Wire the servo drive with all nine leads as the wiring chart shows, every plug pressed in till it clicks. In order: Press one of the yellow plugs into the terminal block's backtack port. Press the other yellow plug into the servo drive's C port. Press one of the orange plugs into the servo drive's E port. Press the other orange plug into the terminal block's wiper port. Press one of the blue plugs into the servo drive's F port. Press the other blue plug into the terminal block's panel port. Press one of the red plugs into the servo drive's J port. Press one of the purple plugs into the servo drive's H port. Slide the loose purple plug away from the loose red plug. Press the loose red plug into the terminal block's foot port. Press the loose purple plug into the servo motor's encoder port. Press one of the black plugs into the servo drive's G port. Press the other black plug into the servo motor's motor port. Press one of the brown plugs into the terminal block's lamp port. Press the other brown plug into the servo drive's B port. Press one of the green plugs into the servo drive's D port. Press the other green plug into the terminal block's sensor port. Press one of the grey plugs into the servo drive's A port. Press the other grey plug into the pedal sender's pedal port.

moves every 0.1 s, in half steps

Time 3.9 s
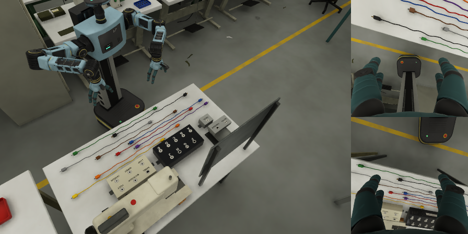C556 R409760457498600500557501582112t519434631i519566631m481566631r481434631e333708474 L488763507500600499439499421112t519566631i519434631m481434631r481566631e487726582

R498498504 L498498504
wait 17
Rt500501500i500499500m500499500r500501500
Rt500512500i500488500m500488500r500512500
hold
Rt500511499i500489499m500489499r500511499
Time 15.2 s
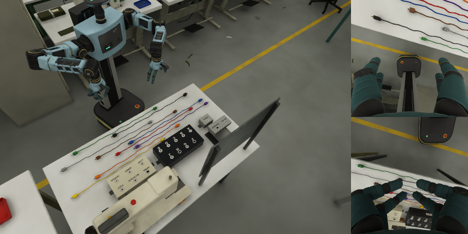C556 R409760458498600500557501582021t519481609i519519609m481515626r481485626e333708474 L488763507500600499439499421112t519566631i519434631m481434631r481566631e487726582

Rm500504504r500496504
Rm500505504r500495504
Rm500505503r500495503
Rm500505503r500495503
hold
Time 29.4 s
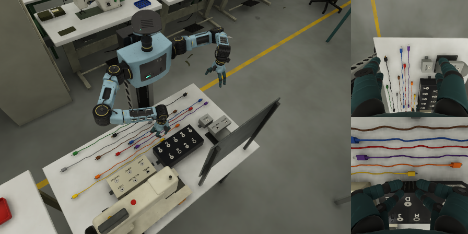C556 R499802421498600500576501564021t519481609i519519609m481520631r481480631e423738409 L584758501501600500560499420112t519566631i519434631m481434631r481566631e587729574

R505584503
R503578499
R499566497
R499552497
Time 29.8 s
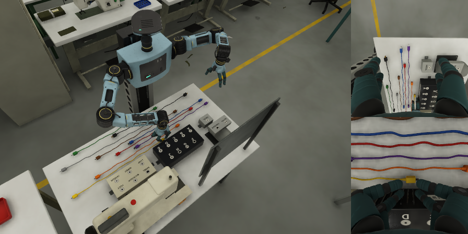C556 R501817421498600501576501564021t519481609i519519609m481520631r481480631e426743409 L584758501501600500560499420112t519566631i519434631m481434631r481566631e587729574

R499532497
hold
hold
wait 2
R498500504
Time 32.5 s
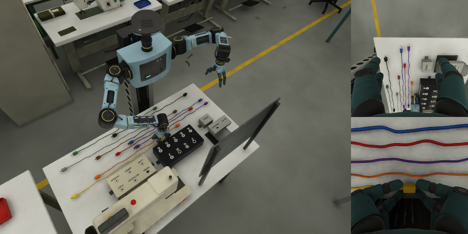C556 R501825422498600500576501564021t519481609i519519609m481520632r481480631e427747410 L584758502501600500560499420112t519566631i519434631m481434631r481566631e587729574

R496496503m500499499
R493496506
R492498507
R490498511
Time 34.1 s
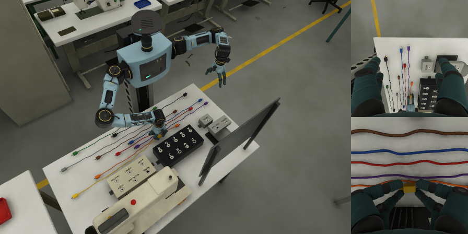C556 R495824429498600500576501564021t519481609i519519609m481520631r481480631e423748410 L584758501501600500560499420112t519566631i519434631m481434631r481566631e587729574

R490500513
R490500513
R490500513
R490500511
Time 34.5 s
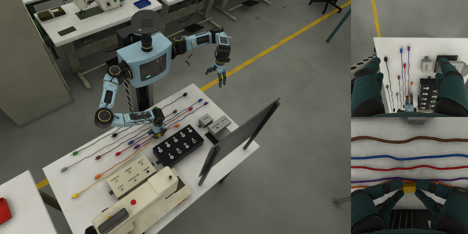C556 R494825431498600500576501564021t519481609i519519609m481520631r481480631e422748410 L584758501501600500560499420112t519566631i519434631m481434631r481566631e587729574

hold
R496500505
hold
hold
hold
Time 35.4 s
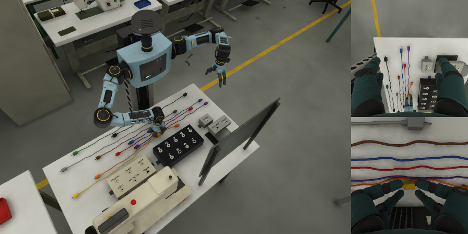C556 R494820431498600501577501564021t519481609i519519609m481520631r481480631e421746410 L584758501501600500560499420112t519566631i519434631m481434631r481566631e587729574

R499456497514520504500
R496460500519526507500
R494462504522530506500
R491464505522532506500
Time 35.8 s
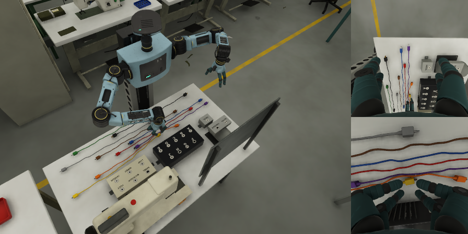C556 R493813431496599510585497553021t519481609i519519609m481520631r481480631e420744410 L584758501501600500560499420112t519566631i519434631m481434631r481566631e587729574

R489468508522532506500
R489470508523532507500e484490501
R487474509523532507500
R488476507523534507500
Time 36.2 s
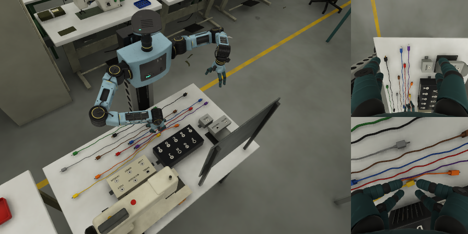C556 R492808433496597524593495536021t519481609i519519609m481520631r481480631e417743410 L584758501501600500560499420112t519566631i519434631m481434631r481566631e587729574

R485480508523534507500
R484482506523534507500
R487484505522532506500
R488486503522532506500
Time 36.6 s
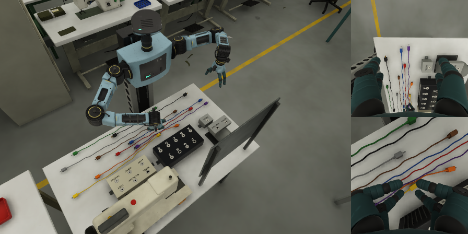C556 R490805434499593537599495516021t519481609i519519609m481520631r481480631e413743411 L584758501501600500560499420112t519566631i519434631m481434631r481566631e587729574

R492490503522532506500
R493494501523532507500
R496496500522532504500
R496496498522532499500
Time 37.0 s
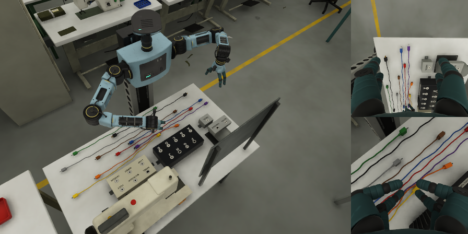C556 R489804435504588548600497497021t519481609i519519609m481520631r481480631e409744412 L584758501501600500560499420112t519566631i519434631m481434631r481566631e587729574

R497498496522532495500
R499500497521532492500
R500502496522532490500
R500504496521532488500
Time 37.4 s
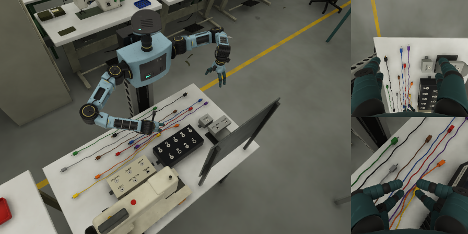C556 R489804434516581557598495478021t519481609i519519609m481520631r481480631e404744414 L583758501501600500560499420112t519566631i519434631m481434631r481566631e587729574

R498506495521532488500
R498506495521532488500
R498508495521532488500
R501510494521534488500
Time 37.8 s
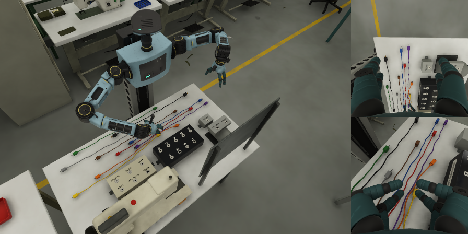C556 R490804433533572562591493460021t519481609i519519609m481520631r481480631e398745417 L583758501501600500560499420112t519566631i519434631m481434631r481566631e587729574

R502514492521534488500
R503516493520532490500
R503518493520532490500
R504520491520532490500
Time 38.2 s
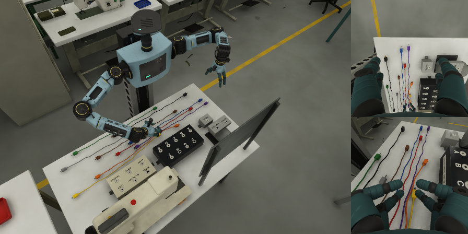C556 R491807432548561562582493443021t519481609i519519609m481520631r481480631e393746420 L583758501501600500560499420112t519566631i519434631m481434631r481566631e587729574

R504522491520530490500
R504522491518528489500
R503518493513524491500
R503514495510518493500
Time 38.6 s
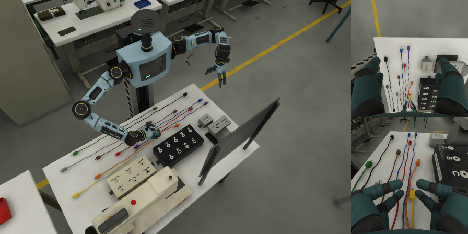C556 R492810430562552559571496430021t519481609i519519609m481520631r481480631e391748422 L583758501501600500560499420112t519566631i519434631m481434631r481566631e587729574

R501508498506512496500
hold
hold
hold
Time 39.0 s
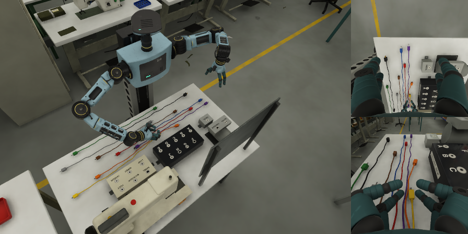C556 R493811429566549557567496426021t519481609i519519609m481520631r481480631e390748422 L583758501501600500560499420112t519566631i519434631m481434631r481566631e587729574

Rm500503500r500497500
hold
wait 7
R501500503
R503502504500498500500
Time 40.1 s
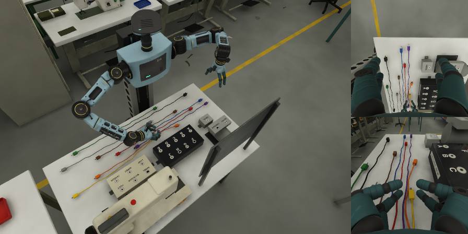C556 R493811429566549557567496426021t519481609i519519609m481522631r481478631e390748422 L583758501501600500560499420112t519566631i519434631m481434631r481566631e587729574

R505506504
R506508505
R509510504500498500500
R507512503500498500500
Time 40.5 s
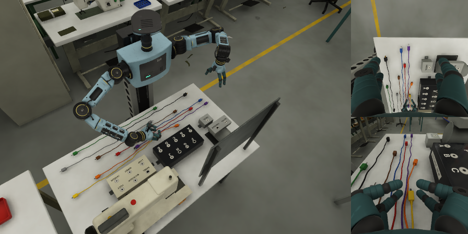C556 R494812430565549558568497427021t519481609i519519609m481522631r481478631e392749422 L583758501501600500560499420112t519566631i519434631m481434631r481566631e587729574

R507512503
R505512504500498500500e513502491
R505512504500498500500
R503512504500496500500
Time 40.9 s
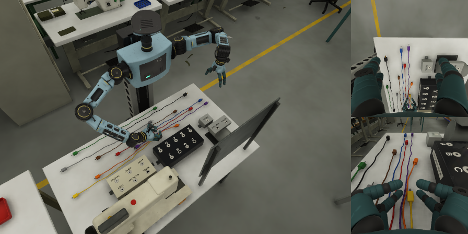C556 R495815431564549559569497428021t519481609i519519609m481522631r481478631e394750420 L583758501501600500560499420112t519566631i519434631m481434631r481566631e587729573

R503512504
R501514503
R501516503
R499516502
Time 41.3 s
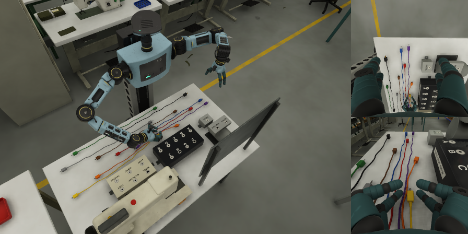C556 R496817431563549560570497429021t519481609i519519609m481522631r481478631e395751420 L583758501501600500560499420112t519566631i519434631m481434631r481566631e587729573

R499514502
R499514502
R499514502
R499512502
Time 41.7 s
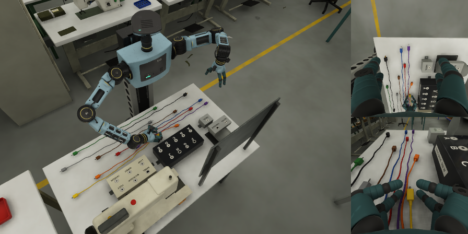C556 R496820431563549560570497429021t519481609i519519609m481522631r481478631e396752419 L583758501501600500560499420112t519566631i519434631m481434631r481566631e587729573

R499510502
hold
hold
hold
Rm500499500r500501500
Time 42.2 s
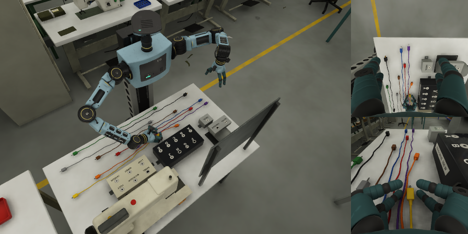C556 R496821431563549560570497429021t519481609i519519609m481522631r481478631e397753419 L583758501501600500560499420112t519566631i519434631m481434631r481566631e587729573

Rm500490500r500511499
hold
Rm500490499r500511499
Rm500489498r500511498
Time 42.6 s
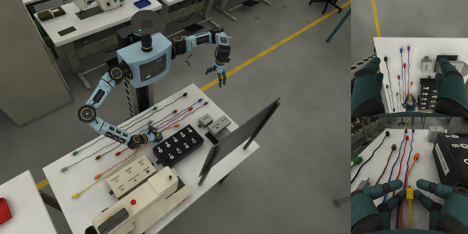C556 R496821431563549560570497429021t519481609i519519609m481515631r481486631e397753419 L583758501501600500560499420112t519566631i519434631m481434631r481566631e587729573

Rm500489498r500511498
Rm500488497r500512497
hold
hold
hold
Rm500484493r500516493
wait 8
R498486504
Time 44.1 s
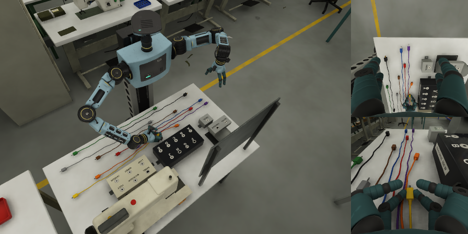C556 R496821431563549560570497429021t519481609i519519609m481514632r481487632e397753419 L583758501501600500560499420112t519566631i519434631m481434631r481566631e587729573

R497472505
R496450505
R495436506498498499500
R496430505495496502500
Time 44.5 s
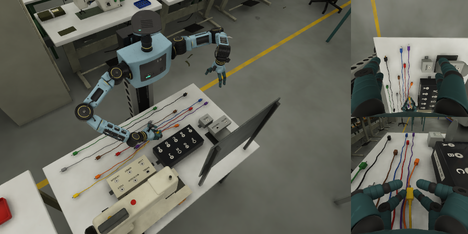C556 R495813431563549560570496429021t519481609i519519609m481514632r481487632e394750420 L583758501501600500560499420112t519566631i519434631m481434631r481566631e587729573

R498434504489494506500
R497442496480492510500
R494448489474490514500
R487454481468488516500
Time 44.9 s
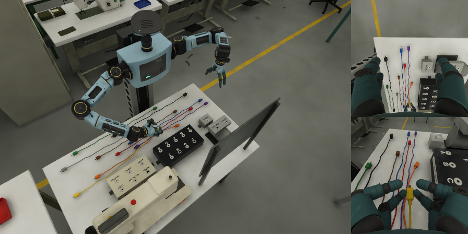C556 R494803430557560556574493433021t519481609i519519609m481514632r481487632e392746421 L583758501501600500560499420112t519566631i519434631m481434631r481566631e587729573

R482458472466488517500
R475462464466488517500
R471464458465488519500
R468468450465486519500
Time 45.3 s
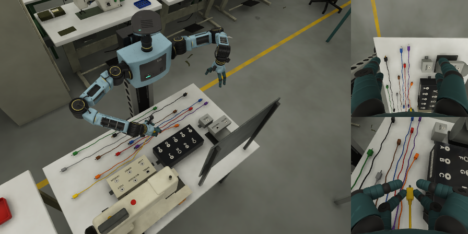C556 R490798424547575546579488440021t519481609i519519609m481514632r481487632e391742421 L583758501501600500560499420112t519566631i519434631m481434631r481566631e587729573

R466470445465486519500
R463472438465486519500
R462476436465486519500
R461478433466488517500
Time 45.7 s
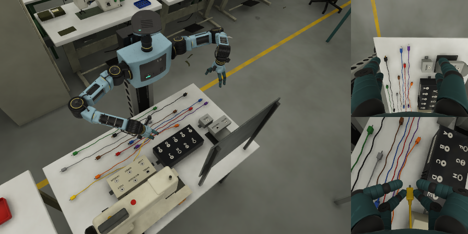C556 R484794413535588533585485449021t519481609i519519609m481514632r481487632e391739421 L583758501501600500560499420112t519566631i519434631m481434631r481566631e587729573

R461480433466488517500
R462484434465488519500e504484495
R463488432465486519500
R465492433465486519500
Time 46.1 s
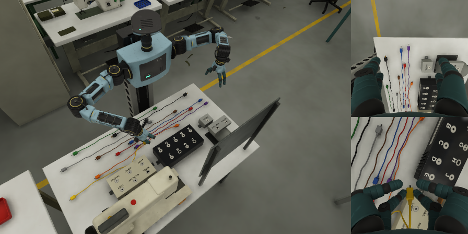C556 R477791401524595517590485459021t519481609i519519609m481514632r481487632e391737421 L583758501501600500560499420112t519566631i519434631m481434631r481566631e587729574

R466496436465486519500
R470498437465486519500
R472500436463486518500
R478504430463486518500
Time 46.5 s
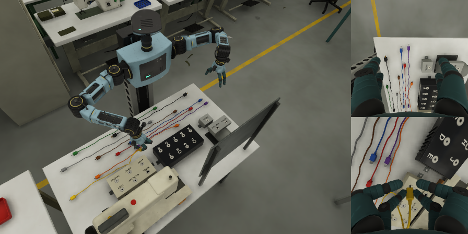C556 R472791389514599499594487469021t519481609i519519609m481514632r481487632e392737420 L583758501501600500560499420112t519566631i519434631m481434631r481566631e587729574

R482508425463488518500
R484510420465488519500
R485512418465488519500
R487514419465486519500
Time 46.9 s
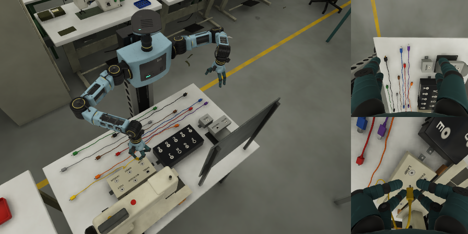C556 R469792375504598480597491477021t519481609i519519609m481514632r481487632e395737418 L583758501501600500560499420112t519566631i519434631m481434631r481566631e587729574

R489516420463486518500
R490518422463486518500
R491520425463486518500
R492522437463486518500
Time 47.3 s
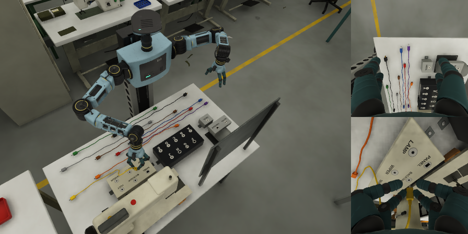C556 R468794363497593463599497485021t519481609i519519609m481514632r481487632e398738416 L583758501501600500560499420112t519566631i519434631m481434631r481566631e587729574

R491526447466488517500
R491538458477490511500e511506494
R493550468
R495552478495498502500
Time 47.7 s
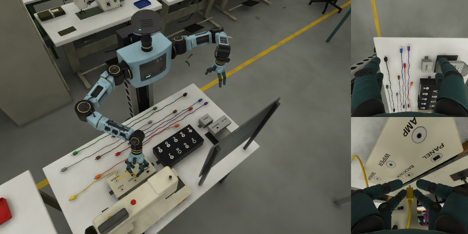C556 R466801354493586450600503490021t519481609i519519609m481514632r481487632e400740416 L583758501501600500560499420112t519566631i519434631m481434631r481566631e587729574

R497548488
R498532495
hold
R499506502
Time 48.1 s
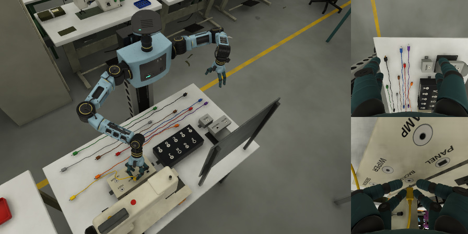C556 R466806352493586449599503490021t519481609i519519609m481514632r481487632e401741415 L583758501501600500560499420112t519566631i519434631m481434631r481566631e587729574

hold
R499500502
hold
R499502502
R497506501
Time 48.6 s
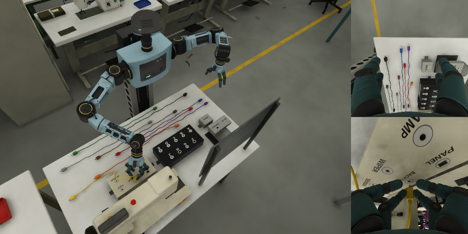C556 R466806352493586449599503490021t519481609i519519609m481514632r481487632e401741415 L583758501501600500560499420112t519566631i519434631m481434631r481566631e587729574

R496508503
R496510503
R496508505
hold
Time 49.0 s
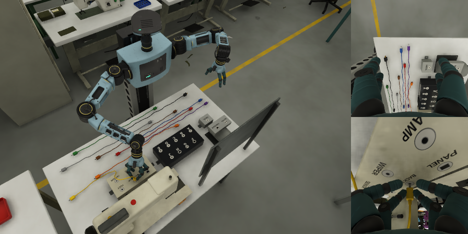C556 R466808353493586449599503490021t519481609i519519609m481514632r481487632e401742415 L583758501501600500560499420112t519566631i519434631m481434631r481566631e587729574

hold
R499500502
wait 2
R499500502
R499502502
R499504502
